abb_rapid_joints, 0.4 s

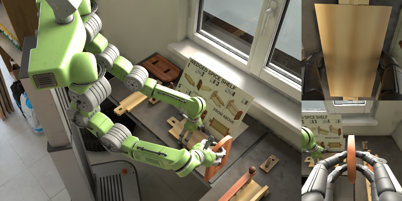R joints 44 -24 79 59 90 -114 63, 532 -355 1117, 69 44 -57, 54 -84 1, 11, tips 18 -14 145, 18 14 145, -18 13 145, -18 -14 145. L joints -31 28 20 34 30 -98 -87, 528 -73 826, 0 0 -100, 85 53 0, 126, tips 18 72 146, 18 -72 146, -18 -72 146, -18 72 146. Torso joints 812. Base. Camera 177 -1007 2201, 10 66 -74, 98 -18 -3
T_ROB_R: MoveAbsJ [44.0,-24.3,78.6,58.7,90.3,-113.6,63.2], vmax, fine, tool0;
T_ROB_R: g_MoveTo 11.5;
T_ROB_R: Set_thumb [18.4,-13.9,145.3];
T_ROB_R: Set_index [18.4,13.6,145.3];
T_ROB_R: Set_middle [-18.4,13.5,145.3];
T_ROB_R: Set_ring [-18.4,-13.9,145.4];
T_ROB_L: MoveAbsJ [-31.1,27.6,19.6,34.1,29.8,-97.7,-87.3], vmax, fine, tool0;
T_ROB_L: g_MoveTo 126.1;
T_ROB_L: Set_thumb [18.2,72.2,146.1];
T_ROB_L: Set_index [18.4,-72.2,145.7];
T_ROB_L: Set_middle [-18.4,-72.2,145.6];
T_ROB_L: Set_ring [-18.4,71.9,145.6];
Set_torso [812.1];
Set_base [0.0,0.0,0.0];

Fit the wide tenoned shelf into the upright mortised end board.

T_ROB_R: MoveAbsJ [43.0,-24.2,77.8,58.7,89.5,-112.1,62.7], vmax, fine, tool0;
T_ROB_R: g_MoveTo 0.0;
T_ROB_R: Set_thumb [18.4,8.2,134.2];
T_ROB_R: Set_index [18.4,-20.2,125.5];
T_ROB_R: Set_middle [-18.4,-20.3,125.5];
T_ROB_R: Set_ring [-18.4,20.7,124.8];
T_ROB_L: MoveAbsJ [-31.2,24.5,23.1,36.3,31.3,-101.2,-85.7], vmax, fine, tool0;
T_ROB_L: g_MoveTo 110.0;
T_ROB_L: Set_thumb [18.2,50.9,150.8];
T_ROB_L: Set_index [18.4,-27.1,150.5];
T_ROB_L: Set_middle [-18.4,-26.9,150.2];
T_ROB_L: Set_ring [-18.4,26.5,150.0];
